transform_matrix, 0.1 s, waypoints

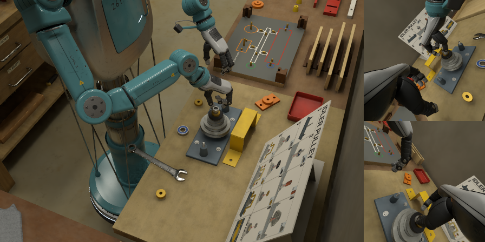R 447 -56 984, 0 0 -100, 91 42 0, 8, tips 16 30 124, 16 63 125, 6 44 74. L 384 91 1012, 0 0 -100, -94 34 0, 58, tips 15 -10 125, 24 -83 125, 6 -83 125. Base. Camera 730 -896 1899, -30 60 -74, 91 40 -4
right matrix: -0.419 0.908 0.000 0.447 0.908 0.419 -0.001 -0.056 -0.001 0.000 -1.000 0.984; gripper: 0.008; thumb: 0.016 0.030 0.124; index: 0.016 0.063 0.125; middle: 0.006 0.044 0.074
left matrix: -0.337 -0.941 0.000 0.384 -0.941 0.337 0.003 0.091 -0.003 0.001 -1.000 1.012; gripper: 0.058; thumb: 0.015 -0.010 0.125; index: 0.024 -0.083 0.125; middle: 0.006 -0.083 0.125
base: 0.000 0.000 0.000

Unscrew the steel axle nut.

right matrix: -0.413 0.911 0.000 0.457 0.911 0.413 0.004 -0.076 0.004 0.002 -1.000 0.983; thumb: 0.015 0.030 0.124; index: 0.015 0.063 0.125; middle: 0.006 0.043 0.074
left matrix: -0.334 -0.942 -0.001 0.385 -0.942 0.334 -0.005 0.090 0.004 -0.001 -1.000 1.012; gripper: 0.057; index: 0.024 -0.084 0.125; middle: 0.006 -0.082 0.125
base: 0.000 0.000 -0.001
